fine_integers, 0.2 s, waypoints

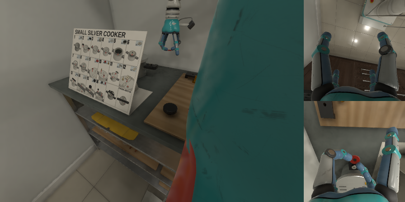R 328 -612 174, 0 0 -100, 68 73 0, 17, tips 0 -16 111, 88 0 115, 0 15 111, -85 0 117. L 301 297 157, 0 0 -100, -50 -87 0, 126, tips 0 73 123, 73 0 123, 0 -73 123, -73 0 123. Base. Head -60 38. Camera 120 -75 289, 39 -68 -62, -87 -50 0
32824,-61159,17391,-11544,-29178,37,1738,0,-1605,11070,8769,0,11547,0,1473,11057,-8487,0,11675,30128,29734,15709,-30327,8113,11,12610,0,7271,12312,7278,0,12309,0,-7279,12308,-7277,0,12310,0,0,0,-10463,6624

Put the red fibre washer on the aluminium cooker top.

32798,-61159,17399,-11545,-29180,36,285,0,-1440,10981,8744,0,11570,0,1149,10910,-8453,0,11696,30097,29736,15718,-30327,8113,14,12610,0,7274,12311,7281,0,12308,0,-7281,12308,-7279,0,12308,1399,-2,4,-10435,6627
